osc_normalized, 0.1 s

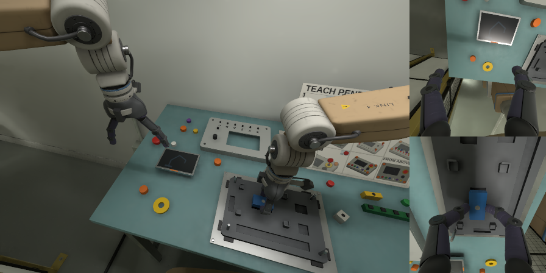R 342 -154 53, 0 0 -100, -98 18 0, 27, tips 0 -22 146, 0 21 146. L 414 208 210, 0 0 -100, 0 -100 0, 126, tips 0 75 146, 0 -74 147. Base. Camera 101 6 568, 69 5 -72, 7 -100 0

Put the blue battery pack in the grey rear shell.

[0.000, 0.000, 0.000, 0.000, 0.000, 0.000, 0.81, 0.000, 0.000, 0.000, 0.000, 0.000, 0.000, 0.000, 0.000, 0.000, 0.000, 0.000, 0.000, -1.00, 0.000, 0.000, 0.000, 0.000, 0.000, 0.000, 0.000, 0.000, 0.000]
